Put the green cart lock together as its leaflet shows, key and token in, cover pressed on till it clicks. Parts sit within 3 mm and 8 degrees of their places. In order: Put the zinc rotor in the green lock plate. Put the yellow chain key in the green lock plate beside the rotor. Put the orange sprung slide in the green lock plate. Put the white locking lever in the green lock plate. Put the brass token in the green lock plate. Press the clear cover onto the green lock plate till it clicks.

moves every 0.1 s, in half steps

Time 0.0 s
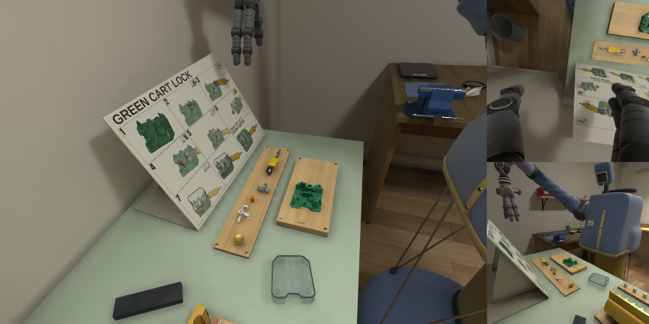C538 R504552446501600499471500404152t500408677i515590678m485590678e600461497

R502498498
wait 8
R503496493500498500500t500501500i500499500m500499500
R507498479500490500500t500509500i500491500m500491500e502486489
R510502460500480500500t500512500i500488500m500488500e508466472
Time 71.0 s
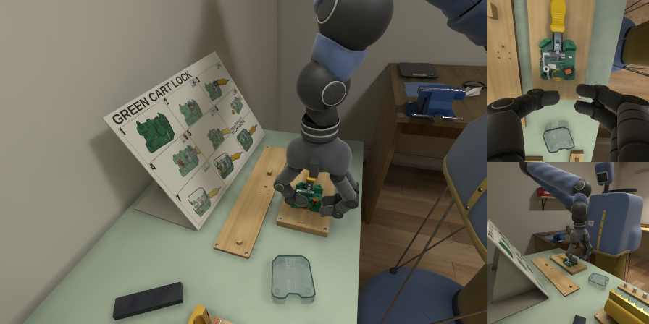C538 R531604341504600498594496465027t500474658i515524660m485524660e546472440

R486464464500492502500t500483513i500522517m500522518
R475466445500484502500t500476517i500519514m500519515e500478447
R466476424502476502500i500511508
R460488413503474504500i500509503m500509503
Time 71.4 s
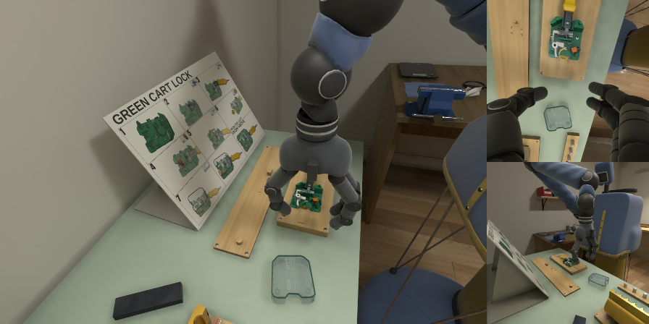C538 R526598329503600499597497477075t500449675i515547676m485547676e546468428

R460498413501474504500t500496502
R463502421499476504500i500505502e488502421
R470510436499480504500
R478516453499486504500
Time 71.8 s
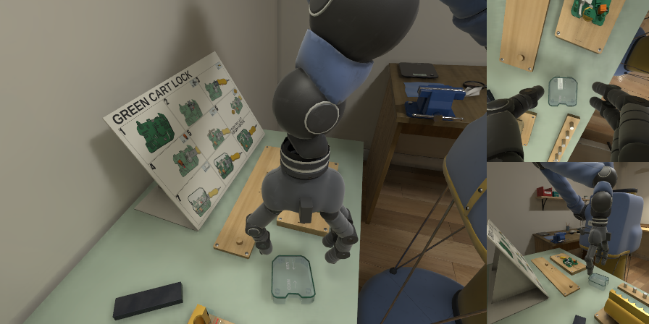C538 R518599312501600500600499494086t500445677i515554678m485553678e543468410

R485518472499492504500
R492514485
hold
R502500498
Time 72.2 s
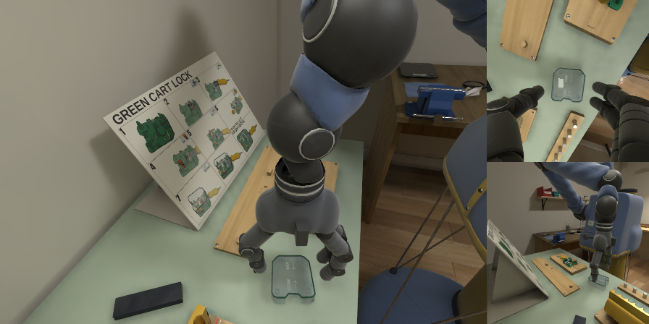C538 R515602308500600500600500498086t500445677i515554678m485553678e542470405

R502498500500500500500
hold
hold
R502510500
R502522500
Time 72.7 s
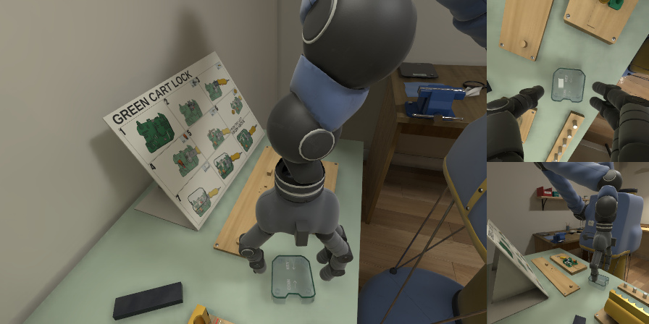C538 R515603308500600500600500498086t500445677i515554678m485553678e541471405

R502528500500502500500
R502528500
R502524500
R502518500
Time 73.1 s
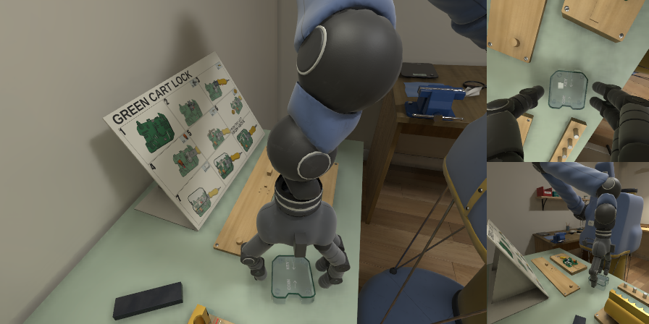C538 R516609308500600500600500497086t500445677i515554678m485553678e539475404

R502512500
R502508500
hold
hold
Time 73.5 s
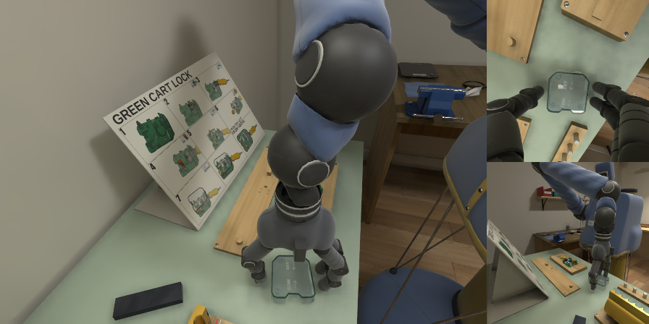C538 R516612308500600500600500497086t500445677i515554678m485553678e538476404

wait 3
Rt500505500i500495500m500495500
hold
Ri500495500m500495500
Rt500505499i500495499m500495498
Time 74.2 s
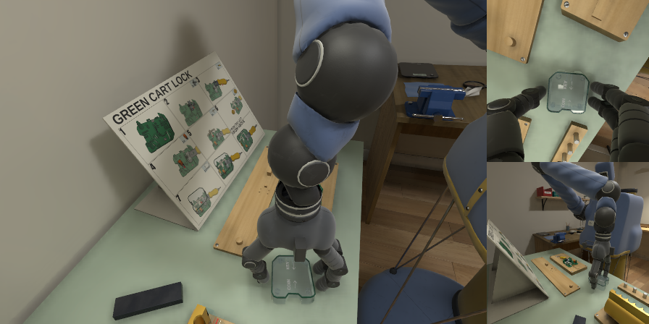C538 R516611308500600500600500497077t500449677i515549678m485549678e538476404

Rt500505497i500495497m500495496
Rt500505496i500495496m500493493
Rt500505493i500495493m500495493
Rt500500501i500495493m500500501
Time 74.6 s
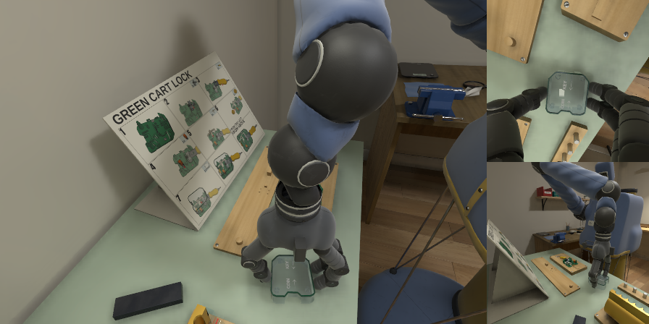C538 R516611308500600500600500497067t500453673i515544674m485543672e538476404

R502496500t500505501i500498501m500497501
R502490500t500513501i500493503m500491501
R502482498t500522495i500488502m500485497e508486499
R502476498t500522494i500484498m500483496
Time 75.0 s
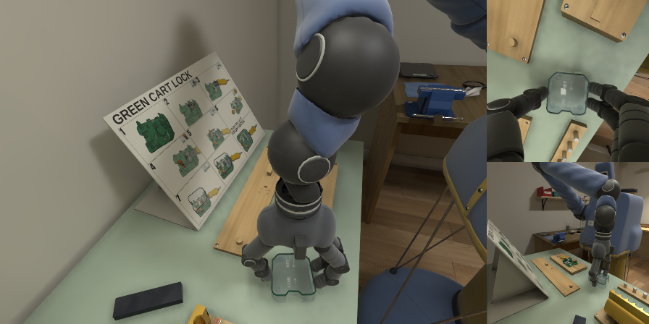C538 R516610308500600500600500497065t500455674i515543675m485543673e539475404

R502474500
R500478500t500520495
R500486500
hold
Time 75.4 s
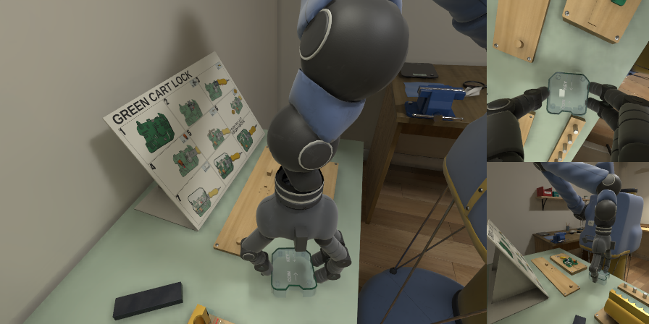C538 R515606308500600500600500497064t500456674i515543675m485543673e540472405

hold
hold
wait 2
R505482507
R509466521
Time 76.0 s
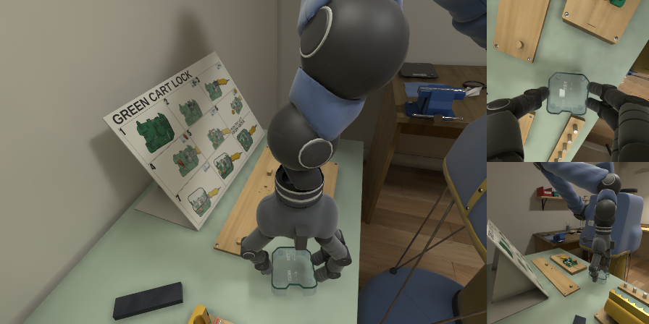C538 R516604309500600500600500497064t500456674i515543675m485543673e541471406

R519462546502508502500
R527470571502514502500
R532482590502518500500e521484582
R536492598504520499500e524488585
